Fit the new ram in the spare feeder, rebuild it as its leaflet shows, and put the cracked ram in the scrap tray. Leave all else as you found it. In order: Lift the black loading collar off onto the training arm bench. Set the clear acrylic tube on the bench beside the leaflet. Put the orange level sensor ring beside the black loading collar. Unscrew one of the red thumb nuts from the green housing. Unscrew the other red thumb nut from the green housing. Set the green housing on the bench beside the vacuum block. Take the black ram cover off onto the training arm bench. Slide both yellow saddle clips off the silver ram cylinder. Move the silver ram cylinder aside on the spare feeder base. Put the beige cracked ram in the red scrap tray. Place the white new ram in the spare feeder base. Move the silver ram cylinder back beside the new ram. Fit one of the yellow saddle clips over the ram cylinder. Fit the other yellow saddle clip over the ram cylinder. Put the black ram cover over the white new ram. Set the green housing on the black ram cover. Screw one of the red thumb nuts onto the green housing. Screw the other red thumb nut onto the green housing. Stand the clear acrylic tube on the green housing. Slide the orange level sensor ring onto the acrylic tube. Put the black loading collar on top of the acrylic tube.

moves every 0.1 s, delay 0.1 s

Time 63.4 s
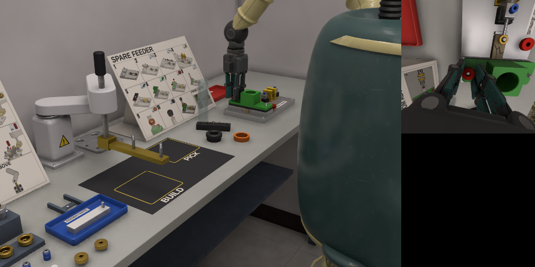C522 R532628664501600501575500434025e597480619

R499501501499449500500
R499501501499452500500
R499500501499470501500
R499500501500490501515
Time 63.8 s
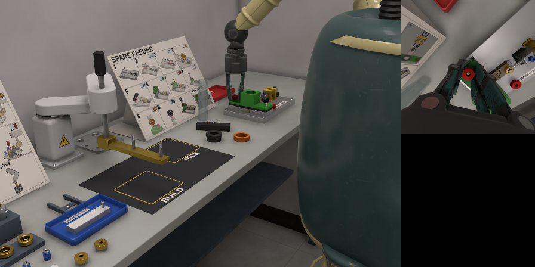C522 R532628664501600501600499503025e611488628

R499499501500499501506
hold
hold
R501500499500505500500
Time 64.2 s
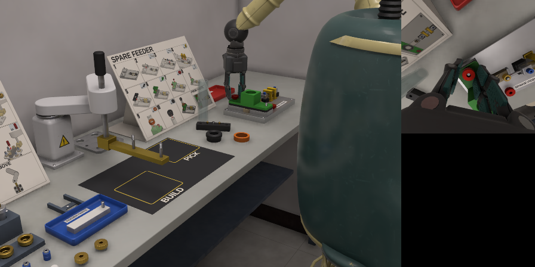C522 R531628665500600500599500513031e614490630

R500500498500524500500
R499500498500544500500
R499500499500553499500
R500499499500555499500
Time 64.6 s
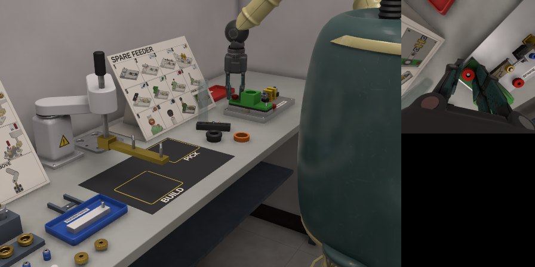C522 R532628664500600500598500479031e608486626

R500499500500556500500
R500499500500556500500
R500499499500555500500
R500500499500555500500
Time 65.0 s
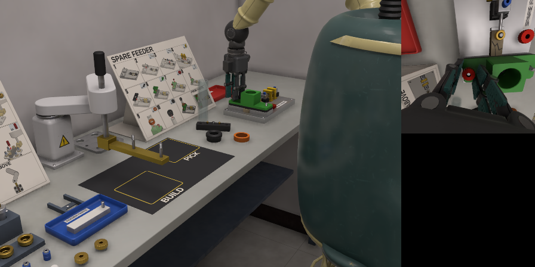C522 R532628664500600500549499413031e592478616

R500500499500555499500
R500499500500555499500
R500500500500554500500
R500500499500554500500
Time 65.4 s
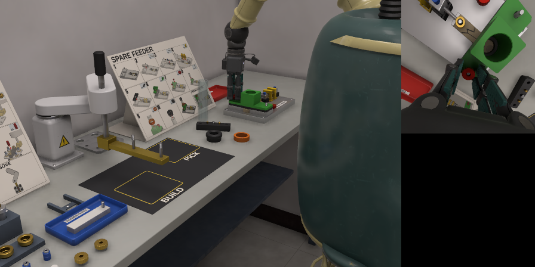C522 R531628664500600499468499405031e576475606

R500500499500555500500
R499500499500555499500
R500499500500555499500
R500499500500555500500
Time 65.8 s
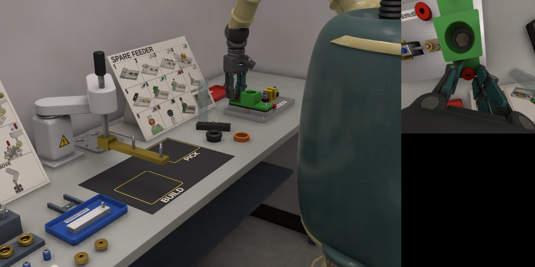C522 R531628664500600499409500459031e561476596

R501500500500555500500
R501500500500555499500
R500500500500555499500
R499500499500555500500
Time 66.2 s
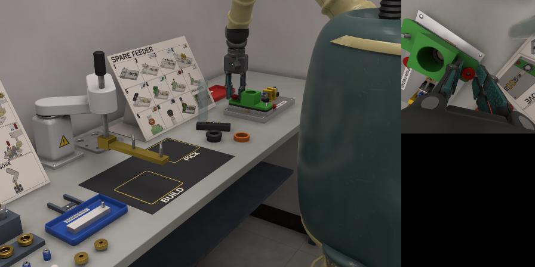C522 R532628665500600499409500540031e545480586

R500500499501555500500
R501499500500555500500e464522477
R500499500500555500500
R499500500500555500500
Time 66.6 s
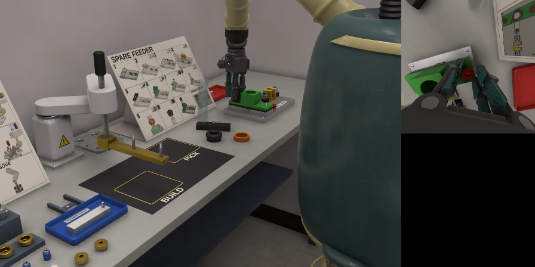C522 R532628664499600500469500595031e530489576

R500500499500555500500
R501500499500551499500
R500500500500532499500
R499500500500511500500e493507496
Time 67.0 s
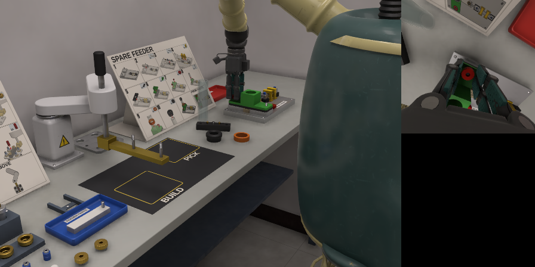C522 R532628664500600500548500588031e518499569

R501500500
hold
hold
hold
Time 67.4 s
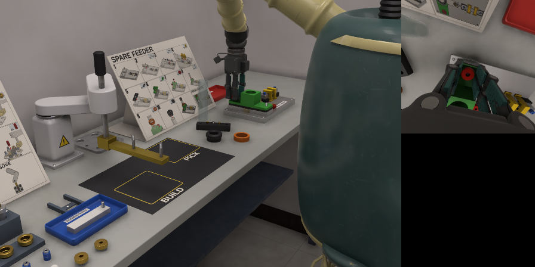C522 R532628664500600500556500583031e516501568

R500500500500500500484
hold
hold
hold
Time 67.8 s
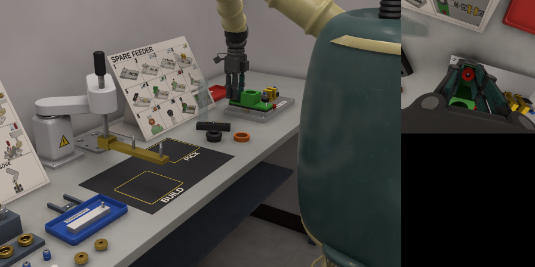C522 R532628664500600500556500583025e516501568

R500499500501487500500
R500500499501465500500
R500500500500450500500
R500500500500445500500e526477516
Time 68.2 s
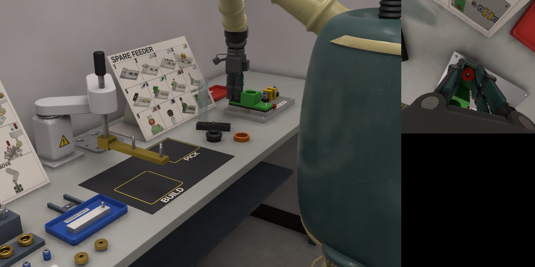C522 R532628664500600500525500597025e519497570

R501500500500445500500
R500500500499445500500
R500500500499444500500
R501499501499444501500
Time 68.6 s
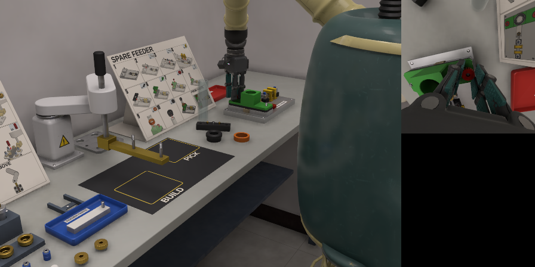C522 R531628664501600500445500584025e531487577

R501499501499445501500
R501500501499445501500e536485523
R500500501500445500500
R500500501500445500500
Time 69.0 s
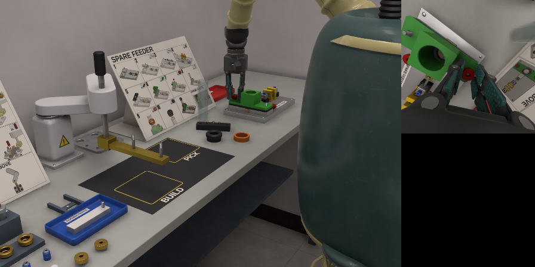C522 R532628664500600499401500515025e547479587

R500500501500445501500
R500500501500445501500
R500500501500445501500
R500500501499444501500
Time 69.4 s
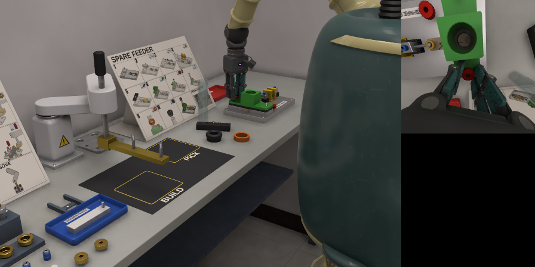C522 R532628664501600500422501437025e562475597

R499500501499445500500
R500500500499445501500
R500500500499445501500
R500500500499445501500
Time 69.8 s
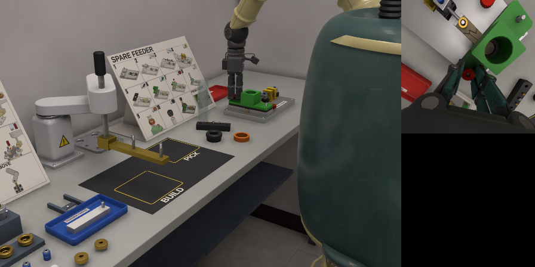C522 R532628664501600500495500400025e578475607

R500500500499445501500
R499500500499445501500
R499500500499445500500
R499500500499444500500
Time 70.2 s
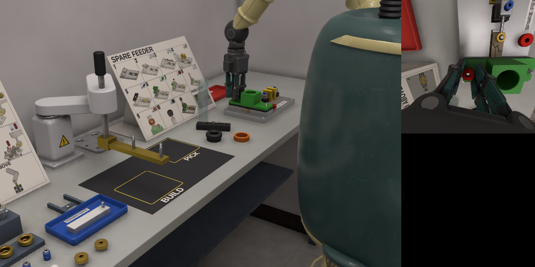C522 R532628664501600501570500429025e594479617

R499500499499445500500
R500500499499445500500
R500500499499457500500
R500499500499480500500
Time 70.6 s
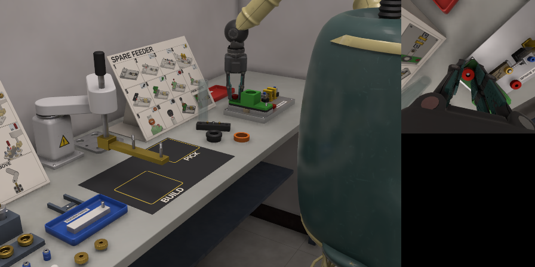C522 R532628664500600501600500503025e610487627

R499499499499495500515
R499499499500500500506
hold
hold
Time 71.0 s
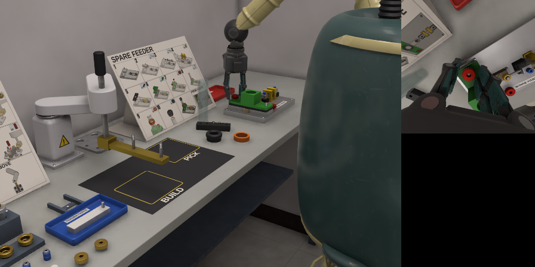C522 R531628664500600501599500513036e613489630

hold
hold
R500500500500512500500
R500500499500535500500
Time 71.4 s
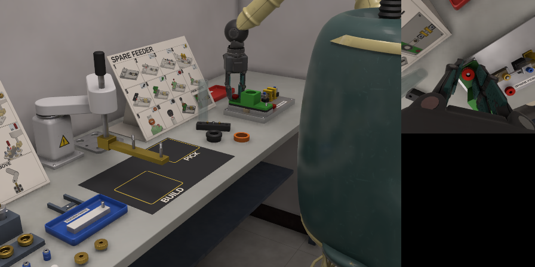C522 R532628664500600501599500510031e613489630

R500499499500550500500
R499499499500555500500
R500499500500556500500
R500500500500555500500
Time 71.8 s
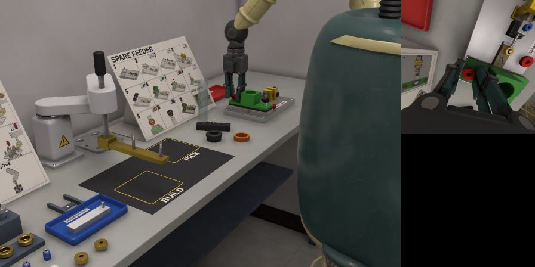C522 R531628664500600500574500433031e598480620

R500500500500555500500
R500499500500555500500
R500499499500555500500
R500499499500555500500
